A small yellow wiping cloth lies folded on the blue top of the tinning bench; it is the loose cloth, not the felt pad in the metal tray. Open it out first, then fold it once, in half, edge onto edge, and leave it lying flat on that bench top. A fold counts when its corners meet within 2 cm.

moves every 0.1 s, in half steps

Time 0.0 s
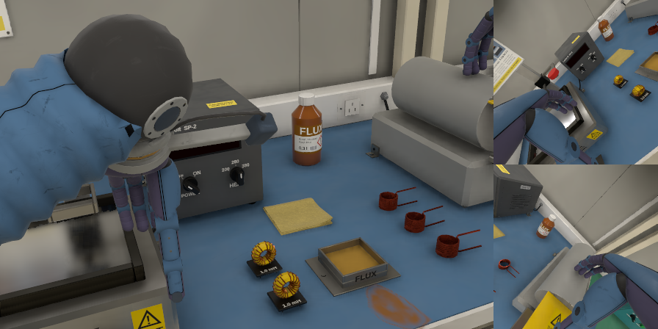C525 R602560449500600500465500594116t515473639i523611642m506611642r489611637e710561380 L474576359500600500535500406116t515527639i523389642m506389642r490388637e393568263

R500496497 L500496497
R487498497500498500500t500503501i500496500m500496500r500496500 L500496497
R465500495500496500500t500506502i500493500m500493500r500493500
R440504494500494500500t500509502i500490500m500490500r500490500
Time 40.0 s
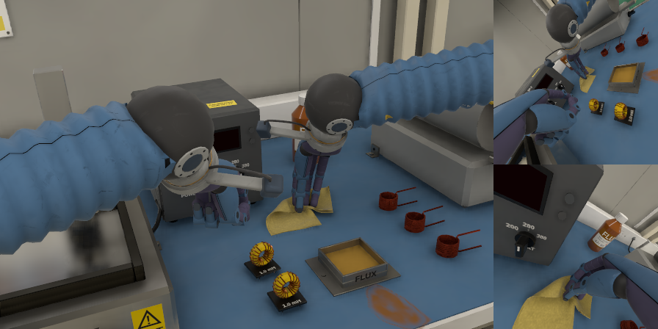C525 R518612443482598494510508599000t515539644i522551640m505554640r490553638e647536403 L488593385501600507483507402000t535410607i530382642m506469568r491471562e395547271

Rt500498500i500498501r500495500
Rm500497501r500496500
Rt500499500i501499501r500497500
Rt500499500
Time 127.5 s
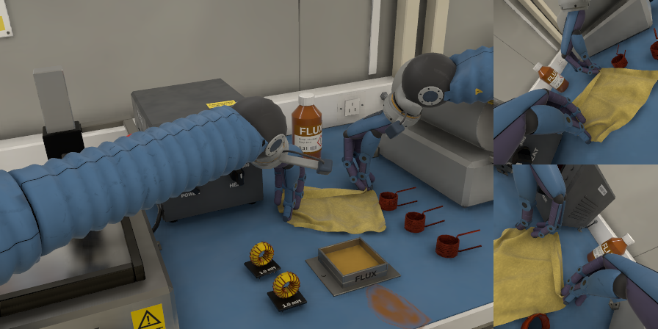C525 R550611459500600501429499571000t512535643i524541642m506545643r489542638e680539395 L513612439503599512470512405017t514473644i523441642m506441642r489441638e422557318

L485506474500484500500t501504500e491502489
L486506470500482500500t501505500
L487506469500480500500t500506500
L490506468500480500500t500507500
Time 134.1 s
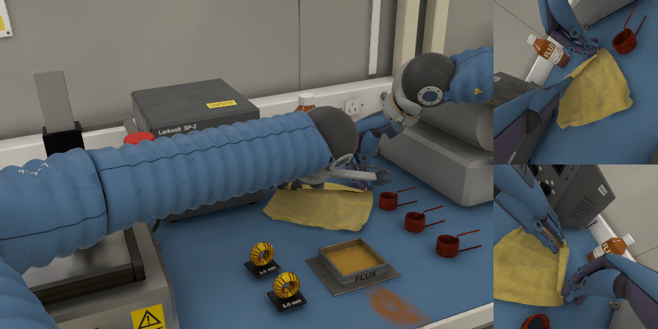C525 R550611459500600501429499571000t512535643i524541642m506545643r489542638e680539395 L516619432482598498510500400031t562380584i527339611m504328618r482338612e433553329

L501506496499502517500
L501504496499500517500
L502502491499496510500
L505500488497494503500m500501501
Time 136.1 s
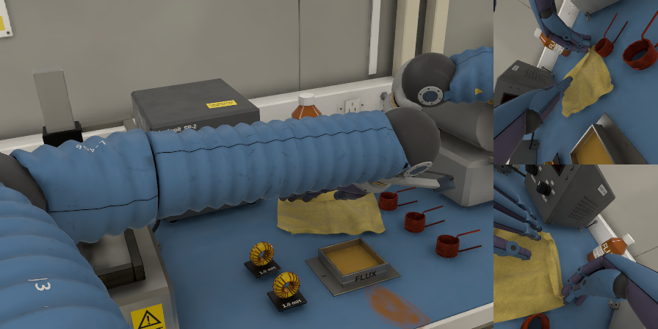C525 R550611459500600501429499571000t512535643i524541642m506545643r489542638e680539395 L527615414473596491535500406031t562380584i527340611m505328618r482338612e441549336

hold
hold
L495482509500502500500
L489468519500504497500
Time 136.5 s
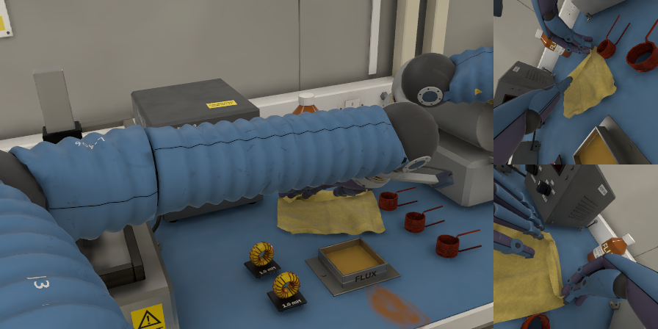C525 R550611459500600501429499571000t512535643i524541642m506545643r489542638e680539396 L526612416473596490534500406031t562380584i527340611m505328618r482338612e441549336

L481468526501512493500
L474480528502522488500e468500476
Re492504504 L472486531503526487500
L472486531504526485500
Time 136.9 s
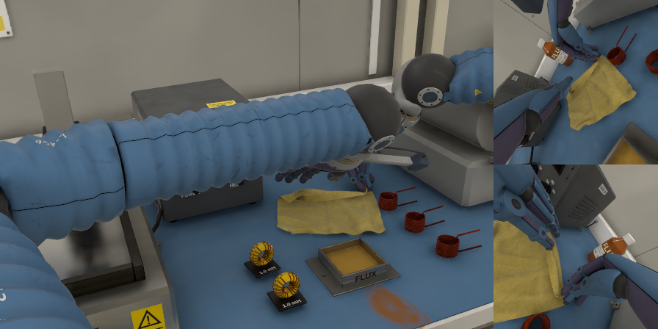C525 R550611459500600501429500571000t512535643i524541642m506545643r489542638e680539396 L522609423480598495519499402031t562380584i527340611m505328618r482338612e436547331

L473482532504526485500
L473486529503526487500
L477488528503522487500
L478488523502518488500
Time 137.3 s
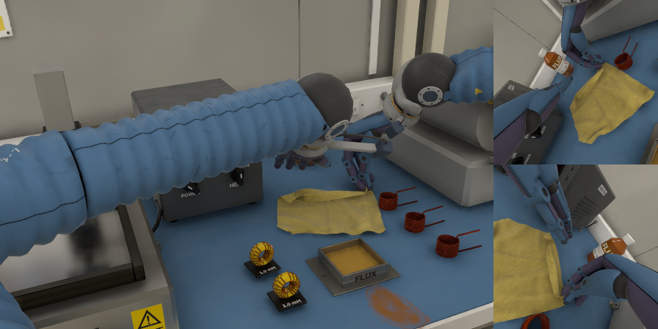C525 R550611459500600501429499571000t512535643i524541642m506545643r489542638e680539395 L517607430489599499501499400031t562380584i527340611m505328618r482338612e429550326

L487492513501512493500
L496494502
hold
hold
Lt516510503i499507507m500505505r502506506
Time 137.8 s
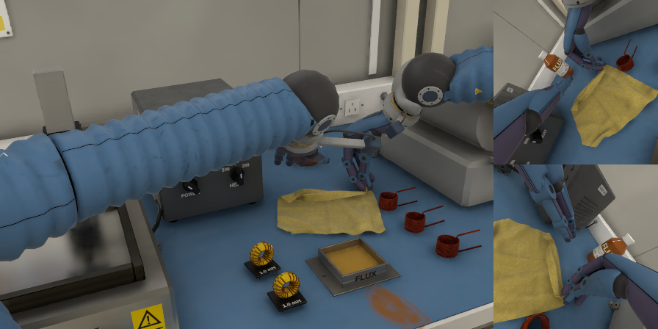C525 R550611459500600501429499571000t512535643i524541642m506545643r489542638e680539395 L516606431491600500497500400031t562380584i527340611m505328618r482338612e428551324

Lt522514502i499508508m501509509r504509509
Lt522515502i499509508m502509509r506509508
Lt520518503i499509508m502510509r504509508
Lt519519503i499509507m501510508r502510508
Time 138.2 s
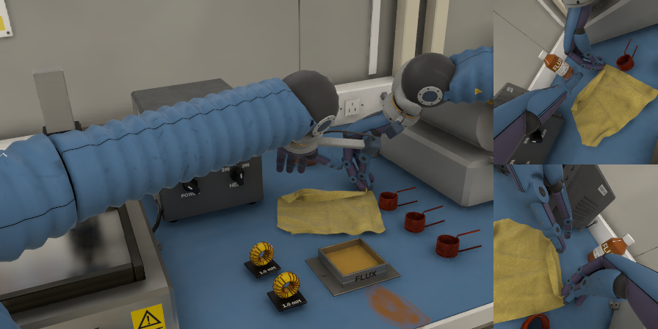C525 R550611459500600501429499571000t512535643i524541642m506545643r489542638e680539396 L516606431491600500497500400038t587397587i526351621m506338628r487348623e428551324

Lt518520504i499509507m500510508r500510507
Lt513518504i499510507m500511507r500510507
Lt508515505i499510506m500510506r500510506
Lt503511505i499510506m500508504r501511506
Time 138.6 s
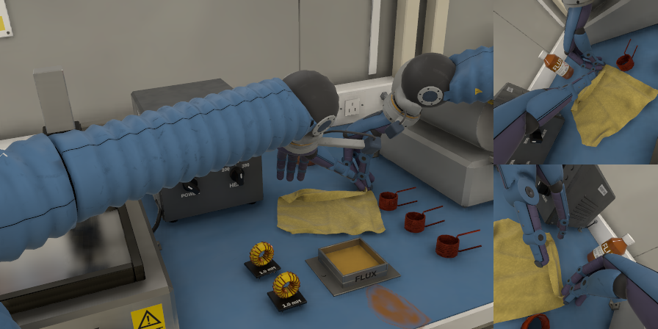C525 R550611459500600501429499571000t512535643i524541642m506545643r489542638e680539395 L516606431491600500497500400048t606421592i525364631m506353638r488362632e428551324

Lt501510506i499510505m500507503r501511506
Lt499507506i499511505m500506503r501511505
Lt496502506i499511505m500506502r500511505
Lt495500506i499509504m500505502r500508503
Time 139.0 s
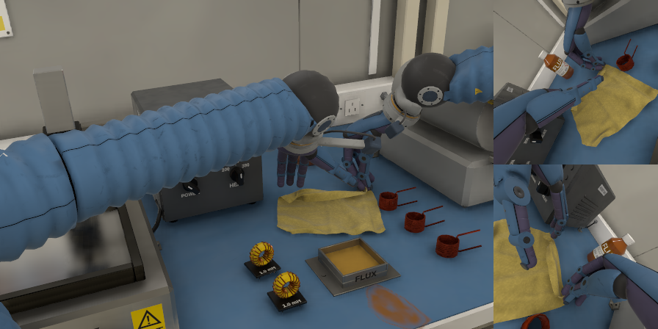C525 R550611459500600501429499571000t512535643i524541642m506545643r489542638e680539395 L516606431491600500497500400046t605430600i524377638m506361642r489376639e428551324

Lt495501506i499509503m500504501r500506502
Lt496503506i500509503m500504501r500504501
Lt497506506i500506502r500503500
Lt496505506m500503500r500503500
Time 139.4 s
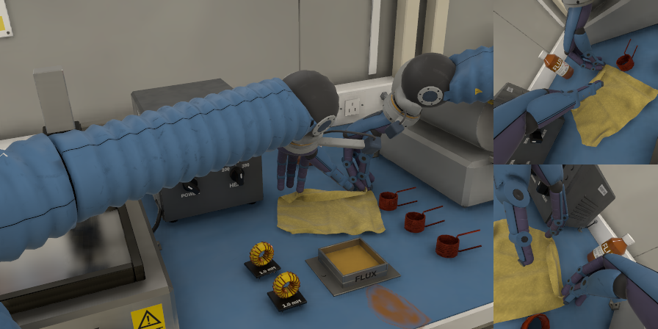C525 R550611459500600501429499571000t512535643i524541642m506545643r489542638e680539395 L516606431491600500497500400041t600433608i523388642m506366643r489383641e428551324

Lt496504506m500503500r500503500
Lt494500506m500503500r500504500
Lt494500505m500504500r500504500
Lt495503505m500504500r500504500
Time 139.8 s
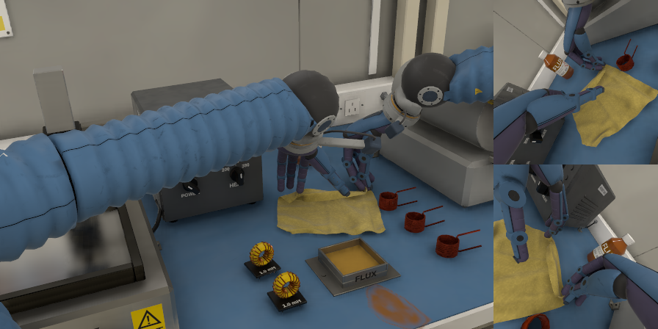C525 R550611459500600501429499571000t512535643i524541642m506545643r489542638e680539395 L516606431491600500497500400041t593436616i523389642m506371643r489388641e428551324

Lt495503505m500504500r500504500
Lt494502505m500505500r500504500
Lt494501505m500505500r500504500
Lt493501505m500505500r500503499
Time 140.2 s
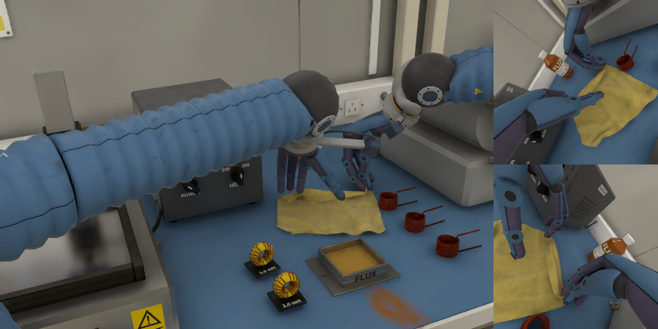C525 R550611459500600501429499571000t512535643i524541642m506545643r489542638e680539395 L516606431491600500497500400041t586439622i523389642m506377643r489393641e428551324

Lt494502505m500505500r500503499
Lt494503505m500504500r500503499
Lt494504504m500504500r501504499
Lt494506504m500504499r500504499
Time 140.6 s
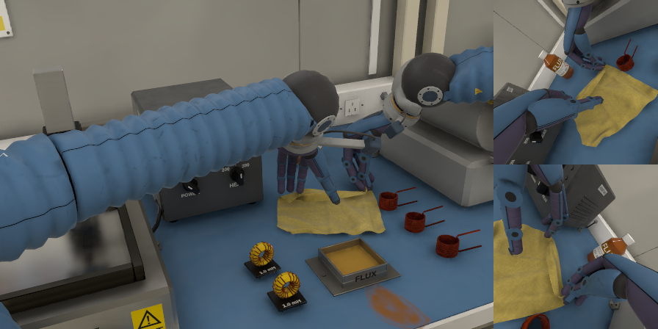C525 R550611459500600501429499571000t512535643i524541642m506545643r489542638e680539395 L516606431491600500497500400042t577442628i523389642m506383643r489398640e428551324

Lt493502504r500504499
Lt492498504m500503499r500504499
Lt492498504m500503499r500504499
Lt492498503r500504499
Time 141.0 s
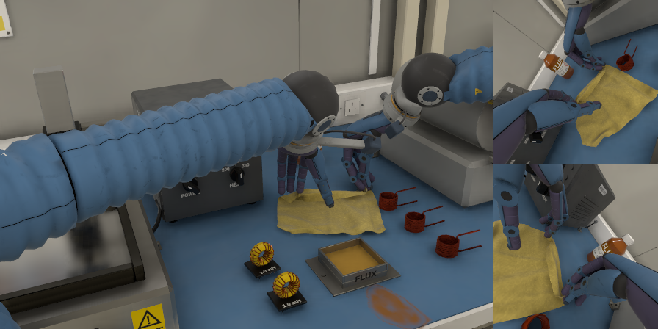C525 R550611459500600501429499571000t512535643i524541642m506545643r489542638e680539395 L516606431491600500497500400041t569444633i523389642m506387642r489403639e428551324

Lt493502503r500504499
Lt493506504
Lt493505503
Lt492499502
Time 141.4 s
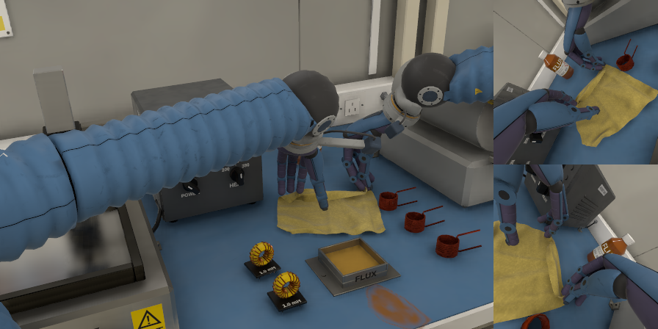C525 R550611459500600501429499571000t512535643i524541642m506545643r489542638e680539395 L516606431491600500497500400044t558448638i523389642m506389642r489407638e428551324

Lt492497502
Lt492497502
Lt492497501
Lt492501502
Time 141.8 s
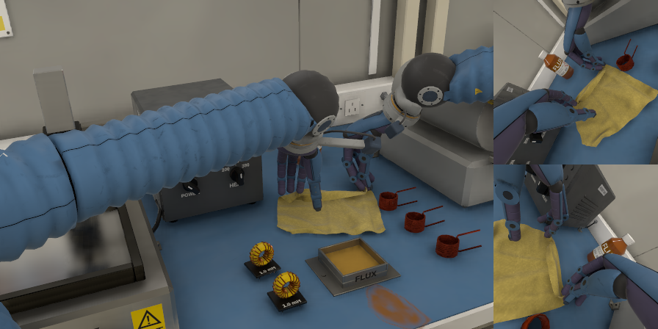C525 R550611459500600501429499571000t512535643i524541642m506545643r489542638e680539395 L516606431491600500497500400041t548445640i523389642m506389642r489407638e428551324

Lt492506502
Lt492506502
Lt492502501
Lt492496501
